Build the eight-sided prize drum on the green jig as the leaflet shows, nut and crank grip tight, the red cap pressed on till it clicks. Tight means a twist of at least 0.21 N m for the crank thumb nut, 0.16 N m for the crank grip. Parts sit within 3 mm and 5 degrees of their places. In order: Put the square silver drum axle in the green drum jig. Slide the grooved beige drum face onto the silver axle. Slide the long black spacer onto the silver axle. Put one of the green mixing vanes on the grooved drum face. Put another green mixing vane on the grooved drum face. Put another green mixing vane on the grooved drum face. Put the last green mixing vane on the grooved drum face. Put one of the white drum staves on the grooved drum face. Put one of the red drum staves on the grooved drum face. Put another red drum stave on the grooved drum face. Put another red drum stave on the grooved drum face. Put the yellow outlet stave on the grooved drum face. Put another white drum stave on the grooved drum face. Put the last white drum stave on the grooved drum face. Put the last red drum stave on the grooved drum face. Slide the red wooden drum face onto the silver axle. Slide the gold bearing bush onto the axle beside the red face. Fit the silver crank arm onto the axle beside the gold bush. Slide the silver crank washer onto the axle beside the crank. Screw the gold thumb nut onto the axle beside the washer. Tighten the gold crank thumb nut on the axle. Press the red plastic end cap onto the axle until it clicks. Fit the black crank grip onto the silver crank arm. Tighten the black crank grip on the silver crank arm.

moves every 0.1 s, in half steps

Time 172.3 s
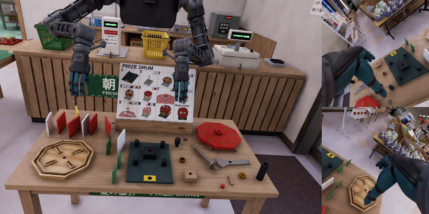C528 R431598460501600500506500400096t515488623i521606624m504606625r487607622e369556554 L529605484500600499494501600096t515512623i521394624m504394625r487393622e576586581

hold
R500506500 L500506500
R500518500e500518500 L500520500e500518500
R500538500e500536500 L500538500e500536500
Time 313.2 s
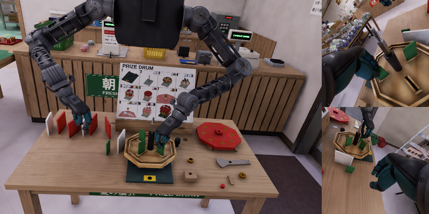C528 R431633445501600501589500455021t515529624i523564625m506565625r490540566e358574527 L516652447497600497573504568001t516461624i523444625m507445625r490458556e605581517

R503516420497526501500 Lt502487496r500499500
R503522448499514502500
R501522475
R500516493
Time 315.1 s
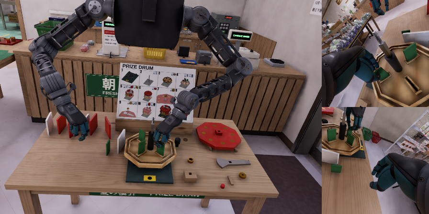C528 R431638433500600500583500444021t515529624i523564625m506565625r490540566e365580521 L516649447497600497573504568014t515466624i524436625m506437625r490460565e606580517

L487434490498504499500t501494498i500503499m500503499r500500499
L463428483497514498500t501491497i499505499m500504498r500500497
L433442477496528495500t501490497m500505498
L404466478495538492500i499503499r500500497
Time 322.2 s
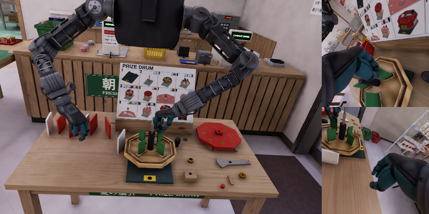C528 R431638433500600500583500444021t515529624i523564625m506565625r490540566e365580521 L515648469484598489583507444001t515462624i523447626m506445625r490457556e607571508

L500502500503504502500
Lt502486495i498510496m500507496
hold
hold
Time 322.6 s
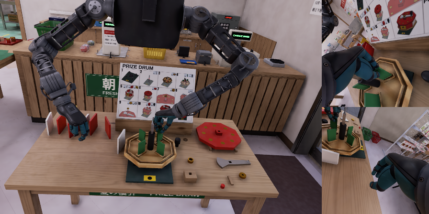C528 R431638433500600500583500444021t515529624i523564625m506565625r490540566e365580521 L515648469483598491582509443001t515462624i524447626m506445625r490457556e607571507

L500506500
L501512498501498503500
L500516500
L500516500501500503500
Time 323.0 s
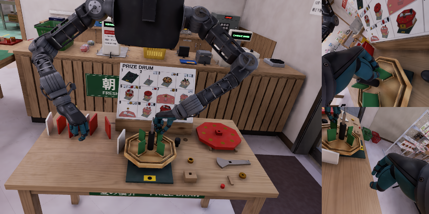C528 R431638433500600500583500444021t515529624i523564625m506565625r490540566e365580521 L515650469482598491582510444001t515462624i524447626m506445625r490457556e606572508

L500514500
L500512500
hold
hold
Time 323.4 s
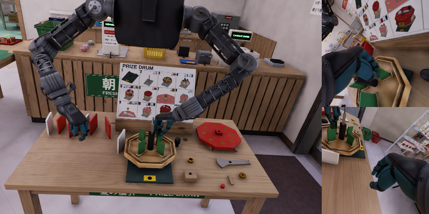C528 R431638433500600500583500444021t515529624i523564625m506565625r490540566e365580521 L515652469481598492582511443001t515462624i524448626m506445625r490457556e605573508

L500502500
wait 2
Lt501493498i499504499m500503499
Lt499500500i500501500m500501500
Lt500502500i500498500m500498500
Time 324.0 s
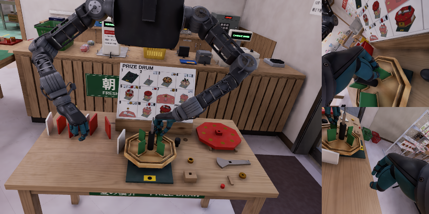C528 R431638433500600500583500444021t515529624i523564625m506565625r490540566e365580521 L515652469481598492582511443003t514464625i524447627m506444625r490457556e605573508

Lt500504500i500493501m500496500
Lt501506500i500489500m500492500r500501502
Li500491499r500501505
Lt501502500i500496499m500498500r500501505
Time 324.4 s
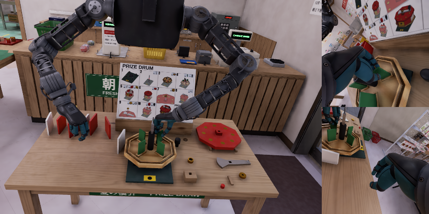C528 R431638433500600500583500444021t515529624i523564625m506565625r490540566e365580521 L515652469481598492582511443017t515469625i524437626m506437625r490458559e605573508

Li500500499r500501506
L500492500m500501500r500501505
L500480500r500501504
L504460500500498500500e517476498
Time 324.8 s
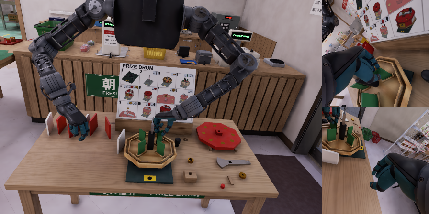C528 R431638433500600500583500444021t515529624i523564625m506565625r490540566e365580521 L515650469481598491582511443016t515469624i524438625m506438625r490460565e606573508

L511438502501496498500
L529428506501486498500r500500501
L554434515502472497500
L578452525506458494500
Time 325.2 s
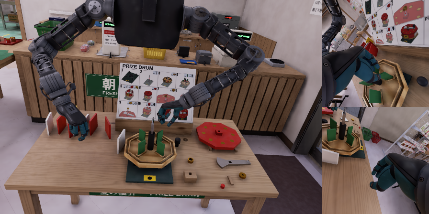C528 R431638433500600500583500444021t515529624i523564625m506565625r490540566e365581521 L523636471485598490589509455016t515469624i524438625m506438625r490460566e614564513

L594468530507452492500
L601478529507448492500
L604486529507448492500
L606490530508448495500
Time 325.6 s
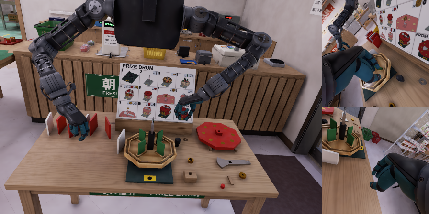C528 R431638433500600500583500444021t515529624i523564625m506565625r490540566e365581521 L543632477493599491599506491016t515469624i524438625m506438625r490460566e626551531

L605494527508448495500
L607496528508448495500
L606498530509448496500
L606502530509448496500
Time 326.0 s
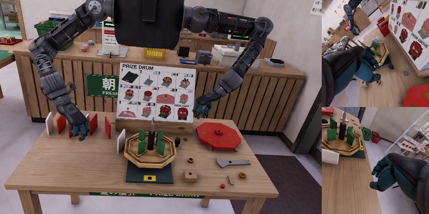C528 R431638433500600500583500444021t515529624i523564625m506565625r490540566e365581521 L565631484498600495596503528016t515469624i524438625m506438625r490460566e631535548

L605504527509448496500
L600512527508458498500e496454551
L592520524505472499500
L568526519503486499500
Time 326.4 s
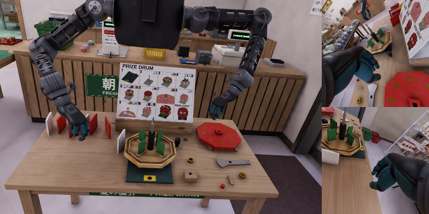C528 R431638433500600500583500444021t515529624i523564625m506565625r490540566e365581521 L584634489500600499586500552016t515469624i524438625m506438625r490460566e630525559

L540528512
L516524505
L504512500500500500500
hold
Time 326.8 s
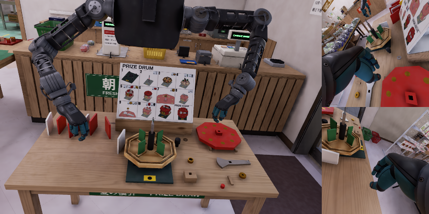C528 R431638433500600500583500444021t515529624i523564625m506565625r490540566e365581521 L588638490500600500585500553016t515469624i524438625m506438625r490460566e630526559

L500500500
hold
R500498500i500501500
R504488505
R512478512
R535476532500492500500
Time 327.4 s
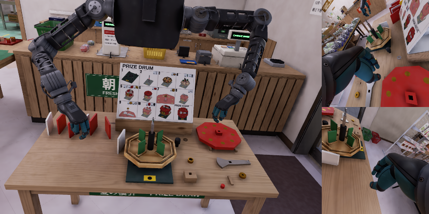C528 R433636434500600500583500445021t515529624i523565625m506565625r490540566e364580521 L588638490500600500585500553016t515469624i524438625m506438625r490460566e630526559

R556482554500486500500
R574492571500478500500
R581500580500476500500
R584506582500474500500
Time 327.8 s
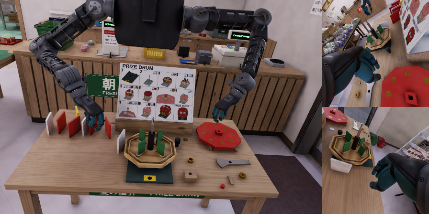C528 R446633447500600500590500456021t515529624i523565625m506565625r490540566e364581523 L588638490500600500585500553016t515469624i524438625m506438625r490460566e630526559

R584512582501474498500
R583520579501474498500
R579532574500474500500
R564548561500478500500
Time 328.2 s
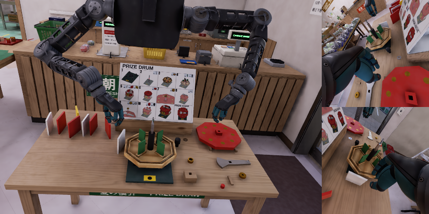C528 R460636461500600500596500471021t515529624i523565625m506565625r490540566e369587524 L588638490500600500585500553016t515469624i524438625m506438625r490460566e630526559

R545562542501484498500
R522560522501492498500
R508546510
R502524501
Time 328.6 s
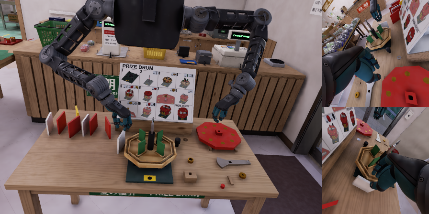C528 R468648469501600500598499480021t515529624i523565625m506565625r490540566e373591526 L588638490500600500585500553016t515469624i524438625m506438625r490460566e630526559

R500508500
hold
hold
R500510500
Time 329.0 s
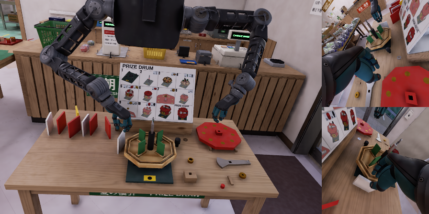C528 R469650469501600500598499480021t515529624i523565625m506565625r490540566e373591526 L588638490500600500585500553016t515469624i524438625m506438625r490460566e630526559

R500522500
R500534500
R500536500
R500534500
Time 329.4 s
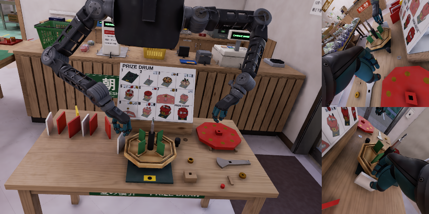C528 R469656469501600500598499480021t515529624i523565625m506565625r490540566e375593526 L588638490500600500585500553016t515469624i524438625m506438625r490460566e630526559

R500526500
R500516500
hold
hold
Rt500504501i500496501m500495500
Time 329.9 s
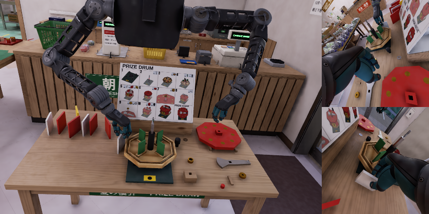C528 R469659469501600500598499480021t515529624i523565625m506565625r490540566e376594527 L588638490500600500585500553016t515469624i524438625m506438625r490460566e630526559

Ri500496501
Rt500504500i500495500m500495500
Rt500506500i500492500m500494500
Rm500495500
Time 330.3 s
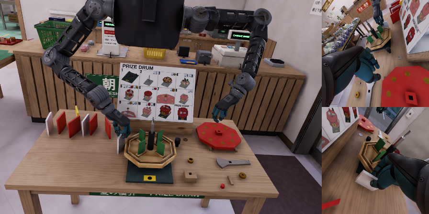C528 R469659469501600500598499480010t515534625i523559626m506559626r490540566e376594527 L588638490500600500585500553016t515469624i524438625m506438625r490460566e630526559

Rt500505500i500493500m500494500
Rt500501500i500495499
Rt500507498i499495498m500497498r500500499
Rt501513495i499494497m500496497r500500497
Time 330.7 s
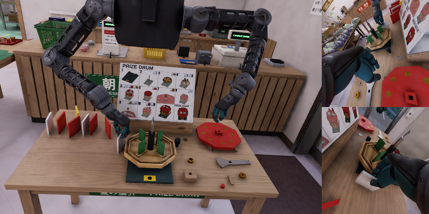C528 R469659469501600500598499480005t515535625i524554626m506555626r490540566e376594527 L588638490500600500585500553016t515469624i524438625m506438625r490460566e630526559

Rt502518493i498493497m499495496
Rt502516494m499494497r500500497
Rm499493497r500500497
Rt502514495r500500497
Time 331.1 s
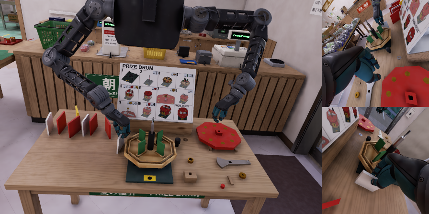C528 R469659469501600500598499480003t515537624i523555626m506556625r490540562e376594527 L588638490500600500585500553016t515469624i524438625m506438625r490460566e630526559

Ri499491497r500500497
hold
Rr500501497
R500492500
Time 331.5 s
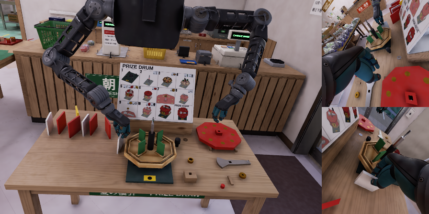C528 R469659469501600500598499480003t515537624i525554626m506556625r490541559e376594527 L588638490500600500585500553016t515469624i524438625m506438625r490460566e630526559

R500478500
R499456502500492500500r500501498
R500432504500478500500
R500420507500462500500
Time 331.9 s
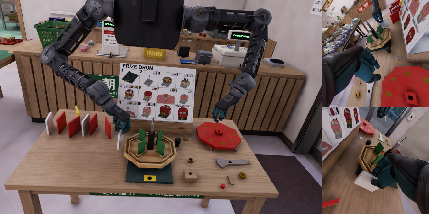C528 R469653470501600500599499483003t515537624i525554626m506556625r490542556e374591524 L588638490500600500585500553016t515469624i524438625m506438625r490460566e630526559

R500422512501448498500
R504430521501440498500
R506436529501436498500
R514446539501436498500
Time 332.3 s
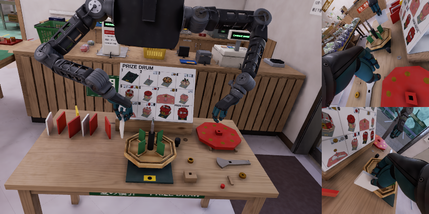C528 R469636474502600500597499525003t515537624i525554626m506556625r490542556e373587515 L588638490500600500585500553016t515469624i524438625m506438625r490460566e630526559

R521456547504436498500
R531468553504438498500
R538482555503438499500
R546494552503438499500
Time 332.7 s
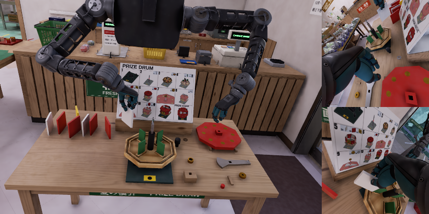C528 R475629484503600502577497564003t515537624i525554626m506556625r490542556e379588507 L587638490500600500585500553016t515469624i524438625m506438625r490460566e630526559

R551504548503436499500
R557512541503436499500
R561516534503438499500
R565520524503438499500
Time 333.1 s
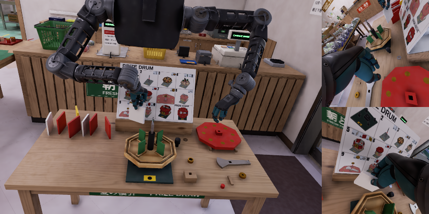C528 R486631493502600504541496591003t515537624i525554626m506556625r490542556e396592498 L588638490500600500585500553016t515469624i524438625m506438625r490460566e630526559

R565522512503438499500
R566526495502444501500
R566530474502454501500e602472444
R554530464500468500500t503514495i497491496r499501500e578458442
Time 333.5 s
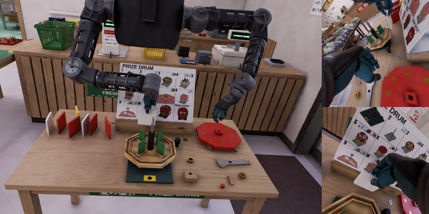C528 R499637493499600506503494600003t515537624i525554626m506556625r490542556e417591488 L588638490500600500585500553016t515469624i524438625m506438625r490460566e630526559

R531526463e545464459
R510518476
R502510489
hold
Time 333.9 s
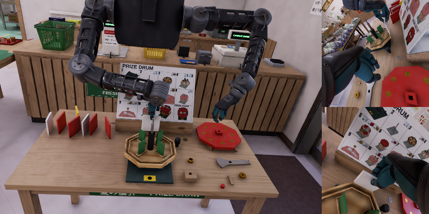C528 R503641487499600506497494600003t515537624i524554626m506555625r489543556e424586483 L587638490500600500585500553016t515469624i524438625m506438625r490460566e630525559

hold
R500498500
hold
hold
R500504496
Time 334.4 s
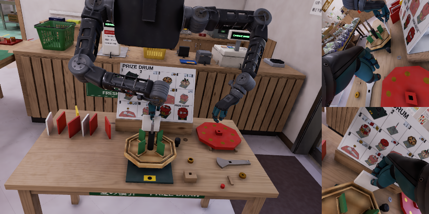C528 R503641487499600506497494600003t515537624i524554626m506555625r489543556e424586483 L588638490500600500585500553016t515469624i524438625m506438625r490460566e630526559

R499508490501502498500
R500512488499504497500
R500512488499504497500
hold
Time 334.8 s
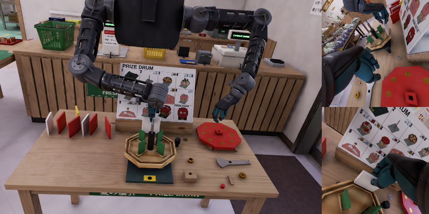C528 R503643485501600506499494600003t515537624i524554626m506555625r489543556e423587483 L588638490500600500585500553016t515469624i524438625m506438625r490460566e630526559

hold
R500502500
R500506500
R500512500
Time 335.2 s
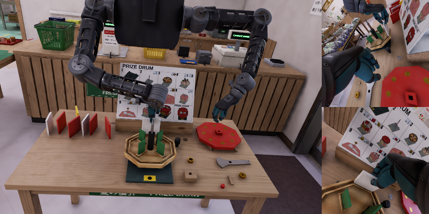C528 R503644485501600506499494600003t515537624i524554626m506555625r489543556e423587483 L588638490500600500585500553016t515469624i524438625m506438625r490460566e630526559

R500514500
R500512500
R500508500
R500504500
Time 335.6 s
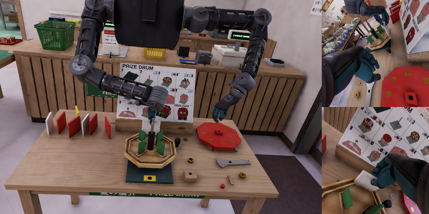C528 R503646485501600506499494600003t515537624i524554626m506555625r489543556e424587484 L588638490500600500585500553016t515469624i524438625m506438625r490460566e630525559

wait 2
Rt502507498i499496499m500497498
Rt501500500i500499500m500499500
Rt500498500i500502500m500502500
Rt500496500i500504500m500504500
Rt500492500i501509499m500510500r500499502
Ri500510500r501498506
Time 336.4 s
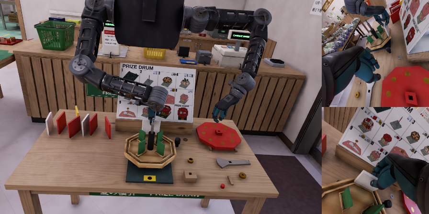C528 R503646485501600506499494600013t515532624i524559626m506560625r489543556e424587484 L588638490500600500585500553016t515469624i524438625m506438625r490460566e630526559

Rt500496500i500507500m500505500r501497507
Rr501498506
Rt500501500r500500504
Rr500500503
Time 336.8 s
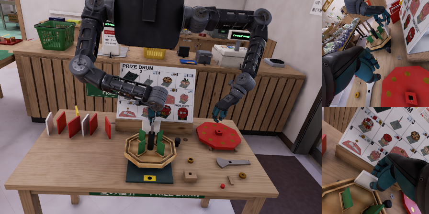C528 R503646485501600506499494600023t515528624i524566626m506565625r490540564e424587484 L588638490500600500585500553016t515469624i524438625m506438625r490460566e630526559

R500494500
R500480500
R495464501
R485452503500502500500
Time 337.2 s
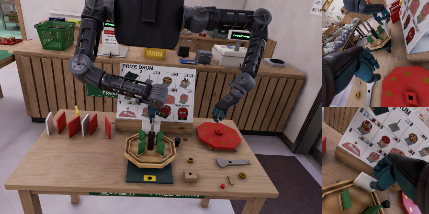C528 R503642485501600506499494600022t515528625i524566626m506565625r490540566e423587483 L588638490500600500585500553016t515469624i524438625m506438625r490460566e630525559

R464456507501514503500
R439470513499530509500
R418486517500544512500
R407494520501554514500
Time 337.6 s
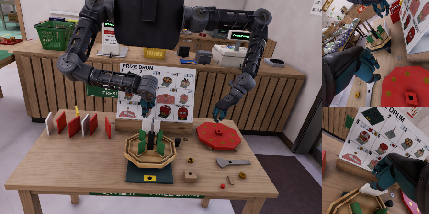C528 R492636487498600505517495598022t515528625i524566626m506565625r490540566e408587486 L588638490500600500585500553016t515469624i524438625m506438625r490460566e630526559

R403500519503558515500
R403504519504558516500e382482554
R403508519507558516500e387474559
R404510518508560514500
